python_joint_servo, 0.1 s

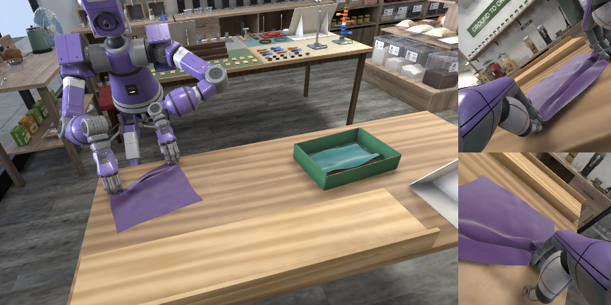R joints 71 12 -37 89 19 -86 29, 600 -51 18, -8 -1 -100, 99 14 -8, 38, tips 15 21 124, 21 76 126, 4 72 125, -12 73 121. L joints 96 46 -102 124 -2 -88 105, 517 142 19, 40 8 -91, -90 -17 -41, 0, tips 14 -40 125, 20 -50 125, 4 -47 125, -13 -47 122. Torso joints 378. Base. Camera 1449 221 658, -81 14 -57, 22 97 -7
right.servo_j([1.244, 0.213, -0.645, 1.554, 0.331, -1.507, 0.504])
right.gripper.move(0.038)
right.move_thumb(0.015, 0.021, 0.124)
right.move_index(0.021, 0.076, 0.126)
right.move_middle(0.004, 0.072, 0.125)
right.move_ring(-0.012, 0.073, 0.121)
left.servo_j([1.683, 0.799, -1.789, 2.170, -0.035, -1.533, 1.827])
left.gripper.move(0.000)
left.move_thumb(0.014, -0.040, 0.125)
left.move_index(0.020, -0.050, 0.125)
left.move_middle(0.004, -0.047, 0.125)
left.move_ring(-0.013, -0.047, 0.122)
torso.move(0.378)
base.move(0.000, 0.000, 0.000)

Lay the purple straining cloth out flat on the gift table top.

right.servo_j([1.205, 0.236, -0.644, 1.621, 0.317, -1.540, 0.528])
left.servo_j([1.683, 0.798, -1.788, 2.169, -0.034, -1.533, 1.826])
left.move_thumb(0.017, -0.061, 0.117)
left.move_index(0.019, -0.037, 0.120)
left.move_middle(0.005, -0.042, 0.123)
